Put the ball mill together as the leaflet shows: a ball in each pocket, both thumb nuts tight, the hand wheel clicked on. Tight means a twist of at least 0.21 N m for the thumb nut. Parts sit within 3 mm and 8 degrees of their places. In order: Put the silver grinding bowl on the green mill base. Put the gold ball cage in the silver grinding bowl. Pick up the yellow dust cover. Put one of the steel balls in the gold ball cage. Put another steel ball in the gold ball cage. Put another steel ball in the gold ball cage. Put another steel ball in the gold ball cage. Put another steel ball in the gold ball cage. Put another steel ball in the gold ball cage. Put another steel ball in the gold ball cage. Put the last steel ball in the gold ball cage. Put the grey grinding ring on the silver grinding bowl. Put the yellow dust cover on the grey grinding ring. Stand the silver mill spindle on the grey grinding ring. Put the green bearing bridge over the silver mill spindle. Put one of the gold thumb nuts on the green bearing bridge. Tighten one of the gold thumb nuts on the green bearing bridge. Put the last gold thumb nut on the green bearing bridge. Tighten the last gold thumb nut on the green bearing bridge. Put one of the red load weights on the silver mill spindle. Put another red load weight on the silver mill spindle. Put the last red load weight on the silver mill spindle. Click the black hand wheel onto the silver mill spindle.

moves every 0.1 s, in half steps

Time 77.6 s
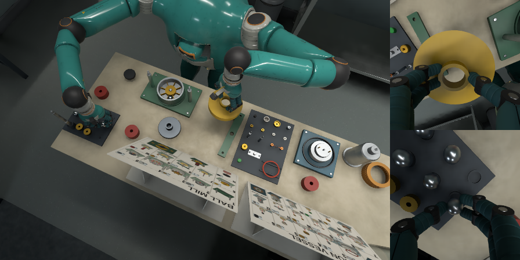C570 R402716339499600500593501536017t500480645i512515646m488514646e384662411 L528682347500600499440501580037t500527645i512473646m488473646e601639348

R527440508500496500500t500512496i500491497m500491497
R549456518500492500500t500513495i500490496m500490496e500474500
R569474528500488500500e500482500
R579486534502486501500e503490499
R585484535501486498500
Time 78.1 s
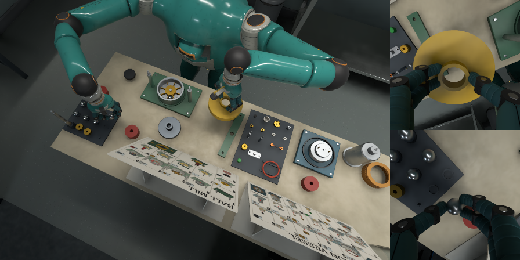C570 R416705345499600499590501544016t500481645i512514646m488514646e384656411 L528682347500600499440501580037t500527645i512473646m488473646e601640347

R586492538501486498500
R586492538501486498500
R586490533500486500500
R588492534500486500500
R589494537503486499500 Lt500477492m500520493
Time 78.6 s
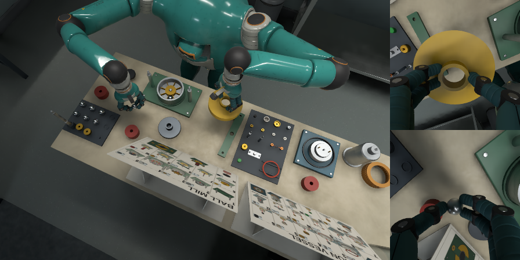C570 R440702354499600499583501555016t500481645i512514646m488514646e388655406 L528682347500600499440501580037t500527645i512473646m488473646e601639347

R587494540503486499500
R584496541501486498500
R583498541501488498500
R580500537500490500500
R574500535500490500500
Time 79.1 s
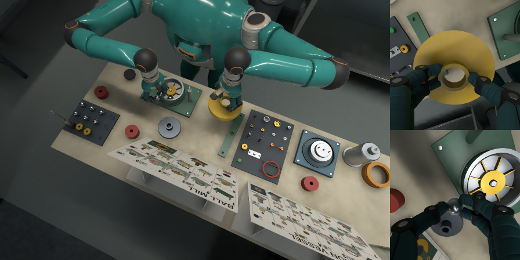C570 R460702364500600500577500564016t500481645i512514646m488514646e397654397 L528682347500600499440501580037t500527645i512474646m488473646e601639347

R567502531501492498500
R558504527501492498500
R548512525
R537520520500496500500
R523526513
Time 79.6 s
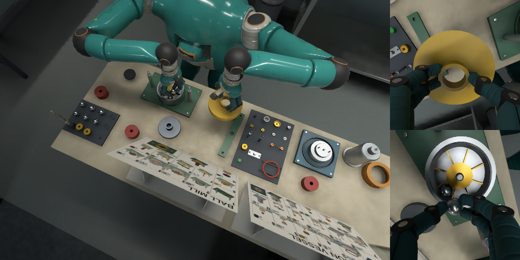C570 R476704372500600500573500569016t500481645i512514646m488514646e406655390 L528682347500600499440501580037t500527645i512474646m488473646e601639347

R509528504501498498500
R502522501
R500514500
R500506500
R500502500499500502500t500510497i500492498m500493498
